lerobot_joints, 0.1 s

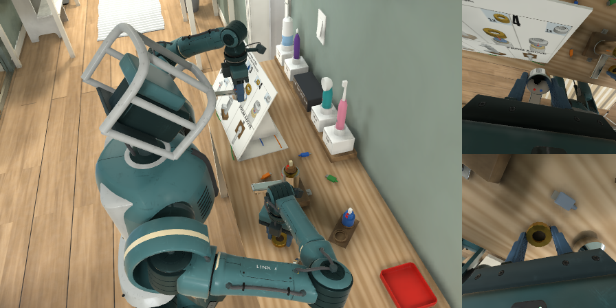R joints 80 18 -104 113 -106 78 -136, 323 -10 14, -1 1 -100, 80 -60 -1, 48. L joints -20 87 48 126 106 -115 41, 288 388 263, -1 0 -100, 6 -100 0, 44. Torso joints 432. Base. Camera 163 -657 1062, 5 70 -71, 98 -16 -9
{"right_j1.pos": 79.6, "right_j2.pos": 17.6, "right_j3.pos": -104.0, "right_j4.pos": 112.7, "right_j5.pos": -105.7, "right_j6.pos": 77.6, "right_j7.pos": -135.6, "right_grip.pos": 43, "left_j1.pos": -19.8, "left_j2.pos": 87.5, "left_j3.pos": 48.2, "left_j4.pos": 126.0, "left_j5.pos": 105.7, "left_j6.pos": -114.5, "left_j7.pos": 41.2, "left_grip.pos": 40, "t1.pos": 432.0, "forward.pos": 0.0, "left.pos": 0.0, "turn_left.pos": 0.0}

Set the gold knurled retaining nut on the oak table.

{"right_j1.pos": 79.6, "right_j2.pos": 17.6, "right_j3.pos": -104.1, "right_j4.pos": 112.6, "right_j5.pos": -105.8, "right_j6.pos": 77.5, "right_j7.pos": -135.6, "right_grip.pos": 34, "left_j1.pos": -19.8, "left_j2.pos": 87.5, "left_j3.pos": 48.3, "left_j4.pos": 126.0, "left_j5.pos": 105.8, "left_j6.pos": -114.6, "left_j7.pos": 41.2, "left_grip.pos": 31, "t1.pos": 432.0, "forward.pos": -0.2, "left.pos": -0.1, "turn_left.pos": 0.0}
